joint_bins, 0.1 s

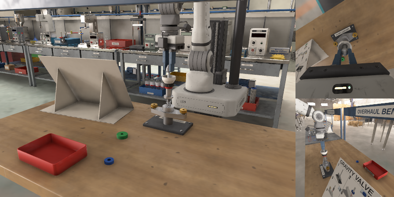R joints -2 3 116 0 61 -159, 458 14 244, 0 0 -100, 33 94 0, 20. Torso joints 505. Base. Camera 1275 421 420, -81 -50 -31, -52 85 -1

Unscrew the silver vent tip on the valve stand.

128 128 128 128 128 128 81 128 128 128 128
